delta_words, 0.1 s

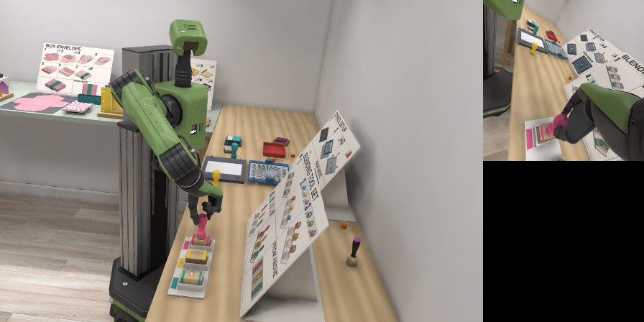R -49 576 958, 1 100 0, 68 0 73, 12, tips 17 28 124, 15 66 125, 7 43 72, -10 41 64. Base. Camera 675, 4 39 92, 100 -10 0

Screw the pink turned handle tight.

R right 0 tipaway 0 open 7t499495500i500505500m500500500r500500500
